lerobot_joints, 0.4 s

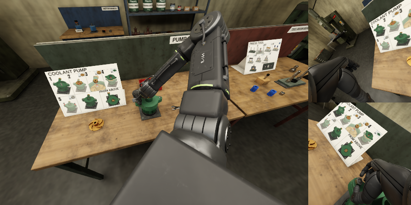R joints -29 119 -9 129 21 -39 119, 439 -372 119, 10 6 -99, 93 -35 7, 16, tips 14 19 91, 14 58 92, 5 37 62, -8 34 55, -18 32 49. L joints 104 37 -90 105 68 -81 69, 559 102 305, 0 0 -100, -100 0 0, 81, tips 13 10 103, 18 -89 104, 3 -90 105, -11 -90 102, -24 -88 86. Torso joints 749. Base. Head -56 48. Camera 97 -66 598, 38 -56 -74, -83 -56 0
{"right_j1.pos": -29.0, "right_j2.pos": 118.6, "right_j3.pos": -9.0, "right_j4.pos": 128.6, "right_j5.pos": 21.1, "right_j6.pos": -39.0, "right_j7.pos": 119.1, "right_grip.pos": 19, "right_thumb_x.pos": 13.9, "right_thumb_y.pos": 19.2, "right_thumb_z.pos": 90.5, "right_index_x.pos": 14.1, "right_index_y.pos": 58.2, "right_index_z.pos": 91.7, "right_middle_x.pos": 5.4, "right_middle_y.pos": 36.8, "right_middle_z.pos": 62.0, "right_ring_x.pos": -8.0, "right_ring_y.pos": 34.2, "right_ring_z.pos": 55.3, "right_little_x.pos": -17.5, "right_little_y.pos": 32.2, "right_little_z.pos": 49.4, "left_j1.pos": 103.8, "left_j2.pos": 37.3, "left_j3.pos": -90.3, "left_j4.pos": 104.7, "left_j5.pos": 68.3, "left_j6.pos": -81.0, "left_j7.pos": 69.1, "left_grip.pos": 100, "left_thumb_x.pos": 12.6, "left_thumb_y.pos": 10.3, "left_thumb_z.pos": 103.3, "left_index_x.pos": 17.7, "left_index_y.pos": -89.1, "left_index_z.pos": 104.2, "left_middle_x.pos": 3.3, "left_middle_y.pos": -89.6, "left_middle_z.pos": 105.2, "left_ring_x.pos": -10.6, "left_ring_y.pos": -90.1, "left_ring_z.pos": 102.1, "left_little_x.pos": -23.7, "left_little_y.pos": -87.9, "left_little_z.pos": 85.7, "t1.pos": 749.2, "forward.pos": 0.0, "left.pos": 0.0, "turn_left.pos": 0.0, "pan.pos": -55.6, "tilt.pos": 47.6}

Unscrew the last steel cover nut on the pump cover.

{"right_j1.pos": -48.2, "right_j2.pos": 123.9, "right_j3.pos": 14.1, "right_j4.pos": 129.9, "right_j5.pos": 42.2, "right_j6.pos": -71.8, "right_j7.pos": 150.8, "right_grip.pos": 19, "right_thumb_x.pos": 14.5, "right_thumb_y.pos": 18.8, "right_thumb_z.pos": 91.0, "right_index_x.pos": 14.0, "right_index_y.pos": 58.2, "right_index_z.pos": 91.6, "right_middle_x.pos": 5.4, "right_middle_y.pos": 36.8, "right_middle_z.pos": 62.1, "right_ring_x.pos": -8.0, "right_ring_y.pos": 34.2, "right_ring_z.pos": 55.4, "right_little_x.pos": -17.5, "right_little_y.pos": 33.2, "right_little_z.pos": 50.3, "left_j1.pos": 103.8, "left_j2.pos": 37.4, "left_j3.pos": -90.3, "left_j4.pos": 104.8, "left_j5.pos": 68.2, "left_j6.pos": -81.1, "left_j7.pos": 69.2, "left_grip.pos": 100, "left_thumb_x.pos": 12.6, "left_thumb_y.pos": 10.3, "left_thumb_z.pos": 103.3, "left_index_x.pos": 17.7, "left_index_y.pos": -89.1, "left_index_z.pos": 104.2, "left_middle_x.pos": 3.3, "left_middle_y.pos": -89.6, "left_middle_z.pos": 105.2, "left_ring_x.pos": -10.6, "left_ring_y.pos": -90.1, "left_ring_z.pos": 102.1, "left_little_x.pos": -23.7, "left_little_y.pos": -87.9, "left_little_z.pos": 85.7, "t1.pos": 749.4, "forward.pos": 0.0, "left.pos": 0.0, "turn_left.pos": 0.0, "pan.pos": -55.5, "tilt.pos": 47.5}
